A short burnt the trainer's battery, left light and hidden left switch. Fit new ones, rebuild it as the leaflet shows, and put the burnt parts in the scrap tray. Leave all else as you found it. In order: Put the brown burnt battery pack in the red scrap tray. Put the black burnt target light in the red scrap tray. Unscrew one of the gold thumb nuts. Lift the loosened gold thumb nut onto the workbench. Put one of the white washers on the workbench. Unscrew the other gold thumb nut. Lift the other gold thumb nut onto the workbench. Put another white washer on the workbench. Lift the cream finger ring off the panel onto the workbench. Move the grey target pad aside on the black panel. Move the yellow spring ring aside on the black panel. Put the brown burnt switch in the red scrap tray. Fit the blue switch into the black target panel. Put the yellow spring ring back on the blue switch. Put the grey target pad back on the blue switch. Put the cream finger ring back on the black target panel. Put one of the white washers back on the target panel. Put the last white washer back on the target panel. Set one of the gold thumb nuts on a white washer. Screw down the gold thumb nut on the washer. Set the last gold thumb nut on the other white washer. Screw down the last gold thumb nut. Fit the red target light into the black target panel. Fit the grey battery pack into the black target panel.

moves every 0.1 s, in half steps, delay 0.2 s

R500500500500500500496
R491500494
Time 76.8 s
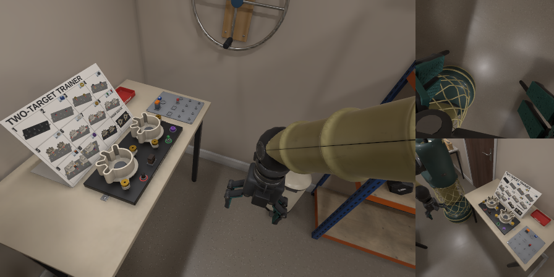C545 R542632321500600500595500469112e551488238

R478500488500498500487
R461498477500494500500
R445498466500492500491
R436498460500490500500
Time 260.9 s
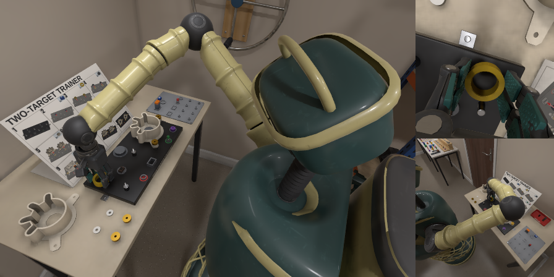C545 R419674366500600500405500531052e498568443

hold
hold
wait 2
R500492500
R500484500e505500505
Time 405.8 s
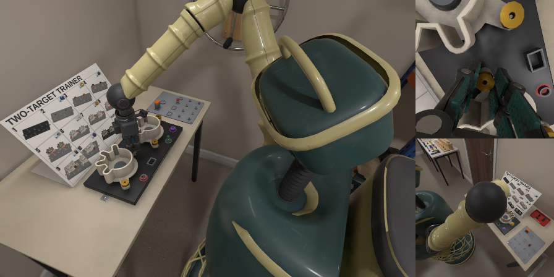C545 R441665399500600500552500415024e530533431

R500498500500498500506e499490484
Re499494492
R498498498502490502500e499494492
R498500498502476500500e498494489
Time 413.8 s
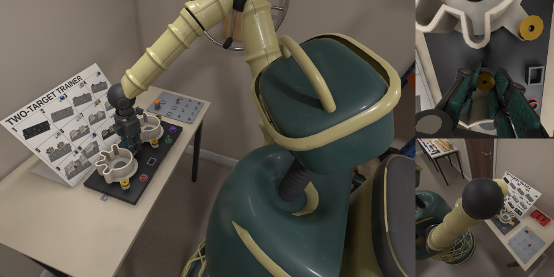C545 R441665399500600500574500432024e530531429

hold
R500498500500500500515
R498498500500500500506
hold
hold
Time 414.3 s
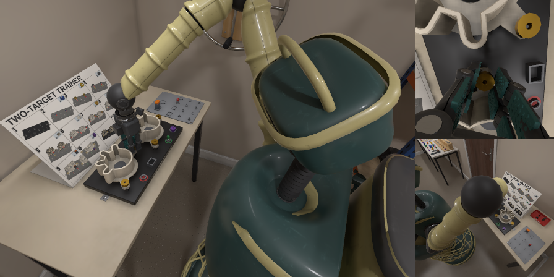C545 R441665399500600500572500431027e529530427

hold
hold
R500500498500496500500
R502500498500482500500e505510517
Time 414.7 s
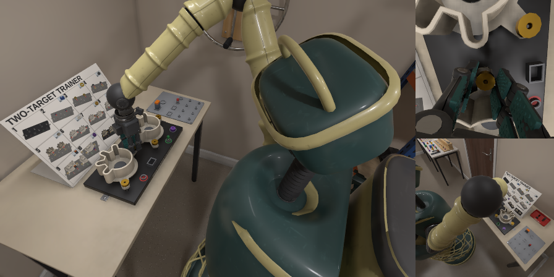C545 R441665399500600500572500431030e529530427

R502500500500468500500
R500500500500454500500e505522538
R498498500500438500500
R500500500500418500500e508540560
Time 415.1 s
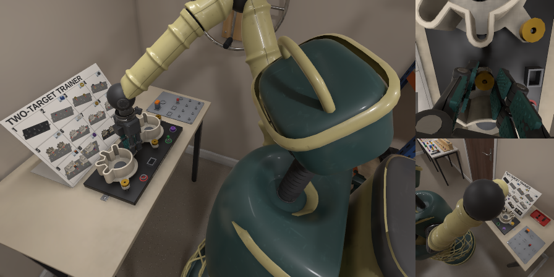C545 R442665399500600500581500441030e530532430

R500500500500404500500e508550568
R500502500500400500500
R500502498500398500500e506552560
R500500498500398500500
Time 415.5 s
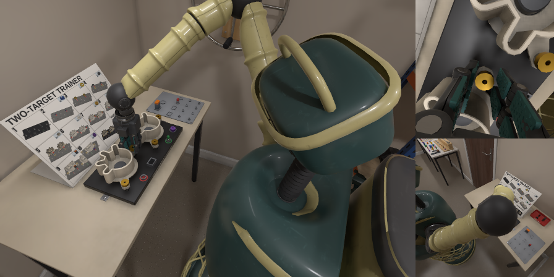C545 R441665399500600500600500498030e531541443

R500500500500398500500e503552551
R500500498500398500500
R500500500500398500500e501550541
R500500498500398500500
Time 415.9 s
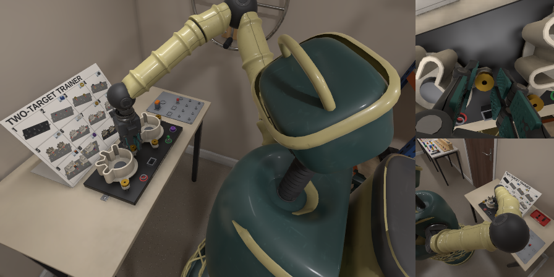C545 R441665399500600500572500569030e532552455

R500500500500398500500e500546533
R500500498500398500500e498548532
R500502500500398500500
R500502500500398500500e498540524
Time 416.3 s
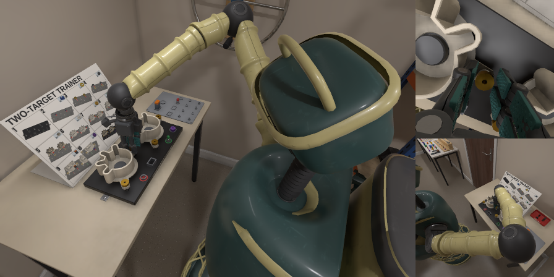C545 R441665399500600500502500600030e533562463

R500500498500398500500
R500500500500398500500e496538520
R500500498500396500500e498540522
R500500500500396500500
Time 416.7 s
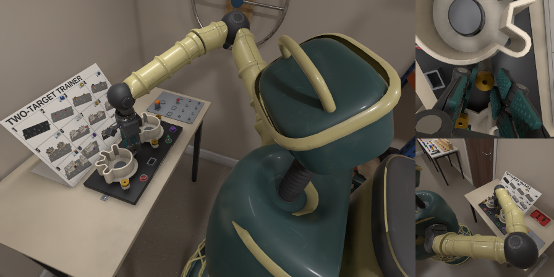C545 R441665399500600500430500572030e533571469

R500500500500398500500e497534516
R500500498500398500500
R498502500500398500500e496532513
R500500500500398500500
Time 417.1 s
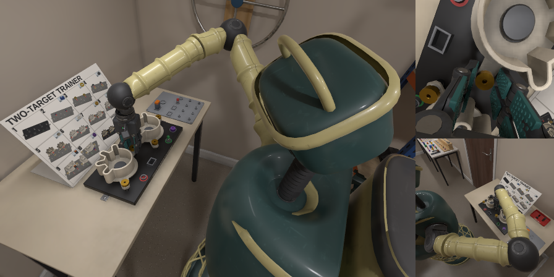C545 R442665399500600500400500500030e532579473

R500500500500398500500e498530512
R500500498500398500500
R498500498500398500500e496530511
R500500498500398500500
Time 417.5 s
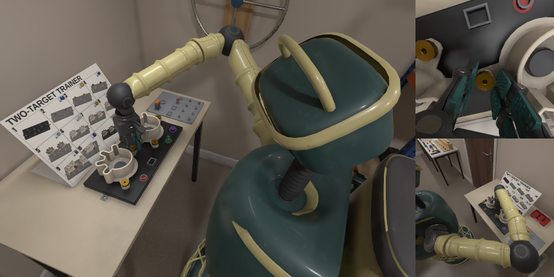C545 R441665399500600500429500429030e532585476

R500500500500400500500e498526510
R500500500500416500500
R500500500500438500500
R500500500500468500500
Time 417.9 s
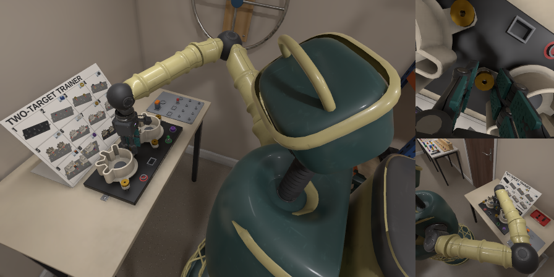C545 R441665399500600500500500400030e531591478

R500500498500490500500
hold
hold
R500500500500500500470
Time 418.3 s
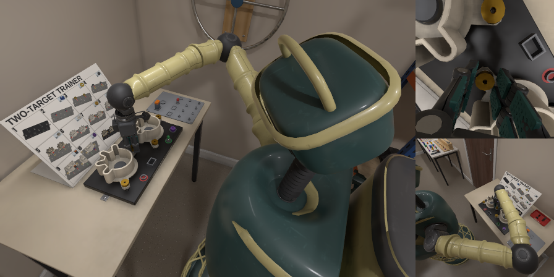C545 R441665399500600500529500404030e531593478

Re500508502
hold
hold
R500500500500504500500
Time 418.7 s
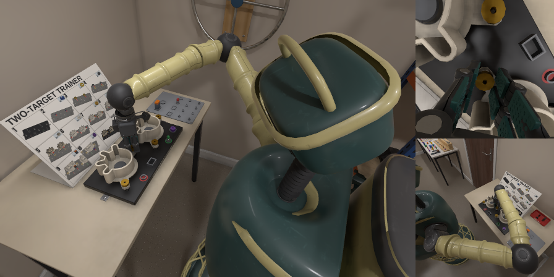C545 R441665399500600500529500404025e531593478

R500500500500518500500
R500500500500534500500
R500500498500548500500e502490498
R500500498500562500500
